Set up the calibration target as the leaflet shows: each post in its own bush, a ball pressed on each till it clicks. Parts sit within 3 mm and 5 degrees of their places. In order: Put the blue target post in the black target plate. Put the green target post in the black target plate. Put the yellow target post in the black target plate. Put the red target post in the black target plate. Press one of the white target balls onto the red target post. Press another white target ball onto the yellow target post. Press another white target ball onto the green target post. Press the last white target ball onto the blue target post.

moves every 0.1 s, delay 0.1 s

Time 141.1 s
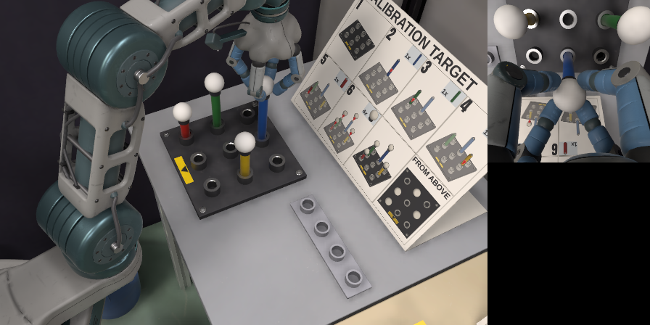C552 R508661418499600502534498594030t500475656i526500656m500524656r477500656e461596363

R499498500
R500496500
R500495500
R500496500
R500497500
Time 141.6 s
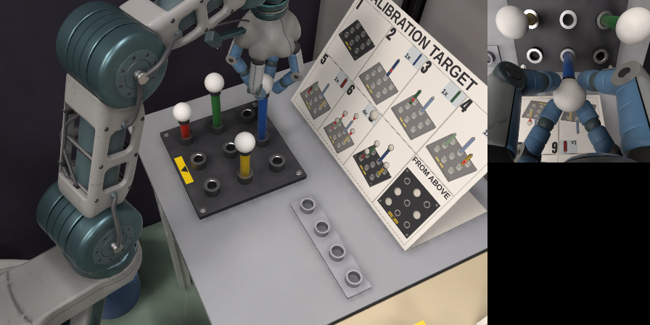C552 R508659418499600502534498594030t500475656i526500656m500524656r477500656e461596363

R500497500
R501497500
hold
hold
hold
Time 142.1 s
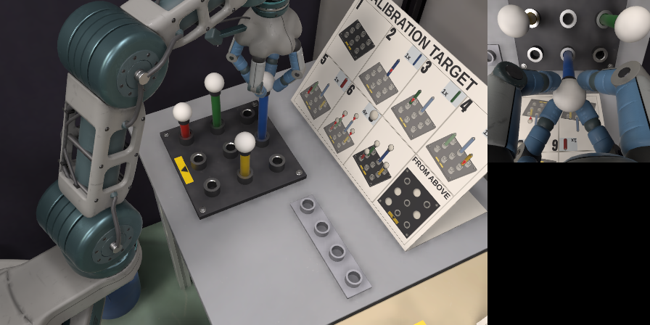C552 R508658418499600502534498594030t500475656i526500656m500524656r477500656e461596363

R499501499
R500503499
R500504500
R500504501
R500503501
R500503500
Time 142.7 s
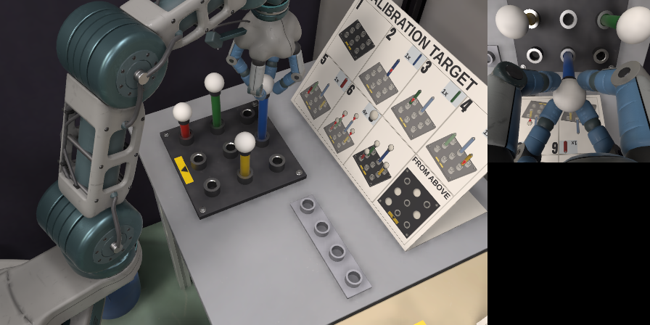C552 R508660418499600502534498594030t500475656i526500656m500524656r477500656e461596363

R500503500
R499503500
hold
R500503500
hold
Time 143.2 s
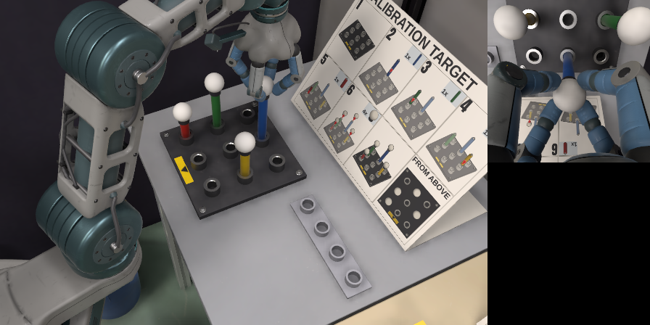C552 R508661418499600503534498594030t500475656i526500656m500524656r477500656e461596363

hold
R500500500
hold
hold
hold
R500500500
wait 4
Rt500513494i476500488m500476487r523500488
Rt500499500i501500500m500499500r501500500
Rt500498500i502500500m500502500r498500500
Rt500496500i504500500m500504500r496500500
Rt500491500i509500500m500510500r488500500
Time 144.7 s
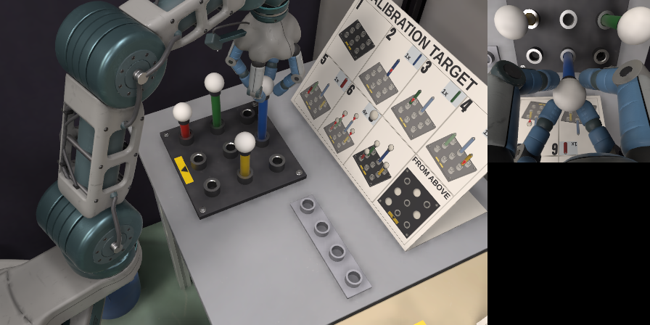C552 R508661418499600502534498594036t500472656i530500657m500527657r474500657e461596363

Rt500490501i510500500m500512500r486500500
Rt500494501i506500500m500508500r491500500
hold
hold
R499499500
R499494500499500500500t500499500
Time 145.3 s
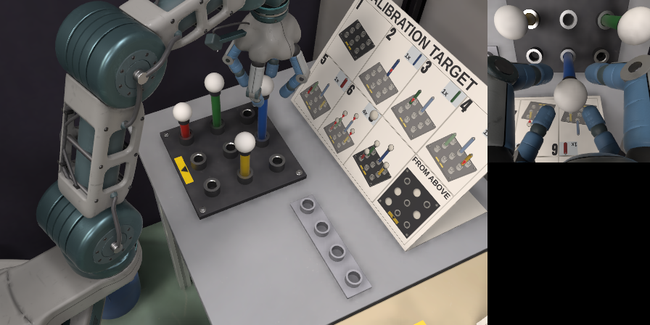C552 R508661418499600502534498594055t500463657i538500657m500537657r463500657e461596363

R499486500
R499481500499500499500
R500479500499500499500e493500509
R499480500e489500514
R499484501499500500500
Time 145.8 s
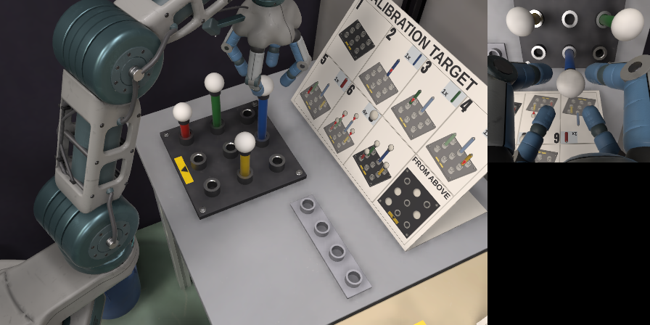C552 R507652418500600501534499594056t500462657i538500657m500537657r463500657e458596366

R499488501
hold
R500499501
hold
hold
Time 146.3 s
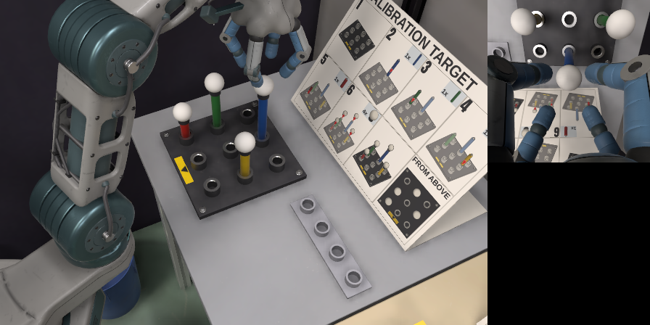C552 R507649419500600500534500594056t500462657i538500657m500537657r463500657e458596368

R499498499t500495500i505500500m500506500r494500500
R497494498t500493500i507500500m500507500r493500500
R493489498t500490500i510500500m500510500r490500500
R489486497t500495500i506500500m500506500r494500500
R485482496t500491500i510500500m500510500r490500500
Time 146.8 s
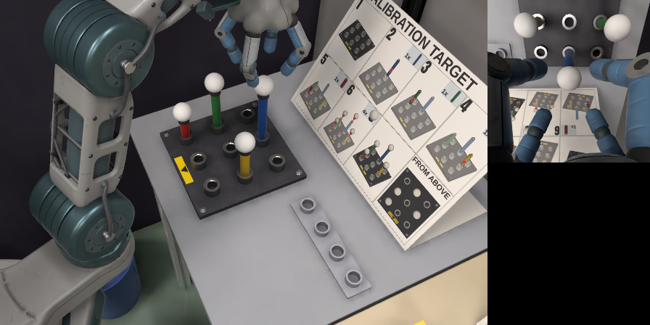C552 R505645418500600500534500594075t500453657i547500657m500546657r454500657e456595367

R482479494t500494500i506500500m500506500r493500500
R478480492t500489500i512500500m500512500r488500500
R474484490t500495500i506500500m500506500r494500500
R470486488499500501500t500489500i512500500m500512500r488500500
R467488487t500495500i505500500m500505500r495500500
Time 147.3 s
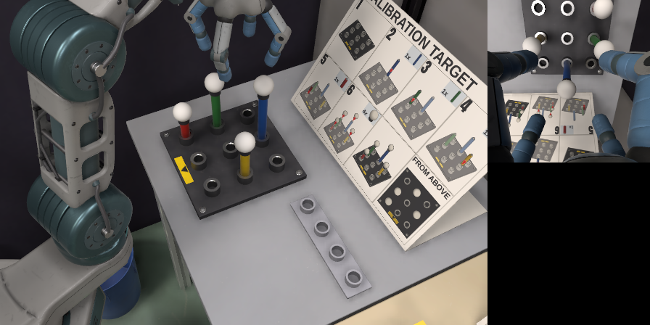C552 R492635413500600500534500594099t500441657i559500657m500559657r441500657e447592361

R465490486t500488500i512500500m500513500r488500500
R464491486t500495500i505500500m500505500r495500500
R465491486t500488500i513500500m500513500r487500500
R468491486t500496500i506500500m500505500r494500500
R470492487t500488500i514500500m500513500r487500500
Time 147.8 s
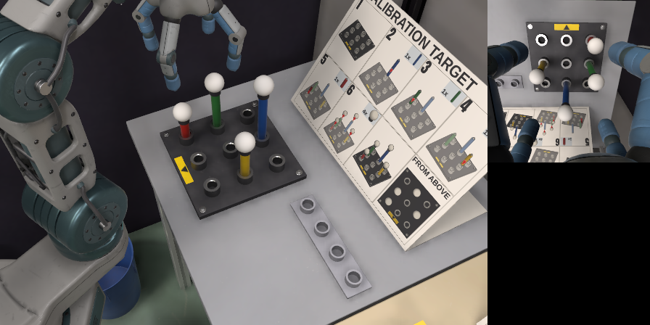C552 R476631406500600500534500594124t500428658i571500657m500571658r429500658e437590352

R473493489t500495500i506500500m500506500r494500500
R477494492t500487500i513500500m500514500r487500500
R481495493t500495500i506500500m500506500r494500500
R487496495t500488500i513500500m500513500r487500500
R491498497
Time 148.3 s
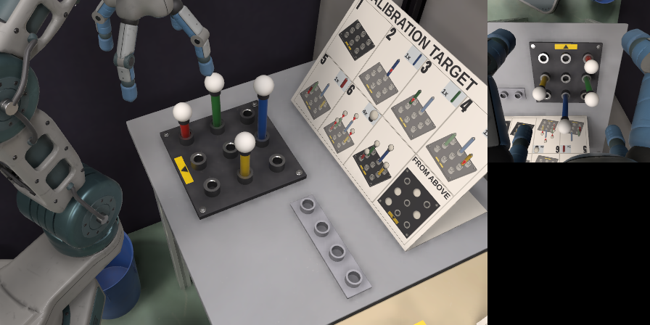C552 R463628401500600500534500594151t500415658i585500657m500585658r415500658e429591345

hold
hold
hold
hold
hold
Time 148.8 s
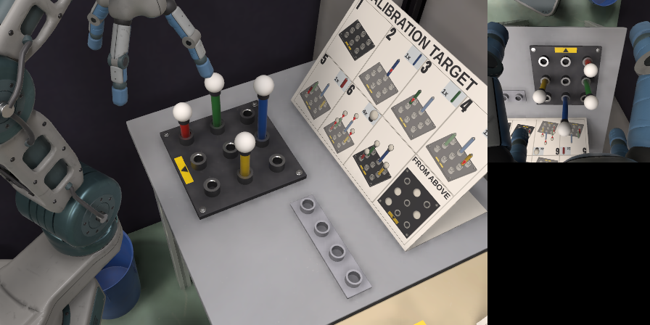C552 R462627401499600500534501594160t500407658i594500657m500594658r406500658e428591344

hold
hold
hold
hold
hold
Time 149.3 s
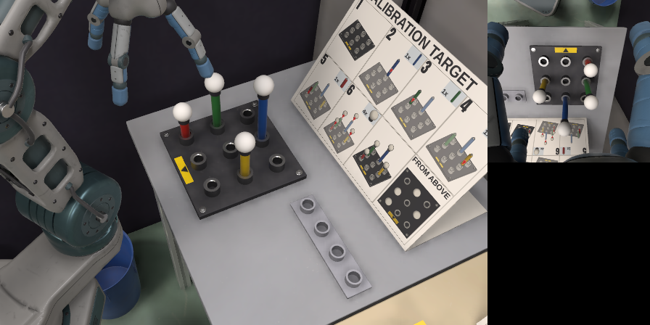C552 R462627401499600500534501594160t500407658i594500657m500594658r406500658e428591344

done
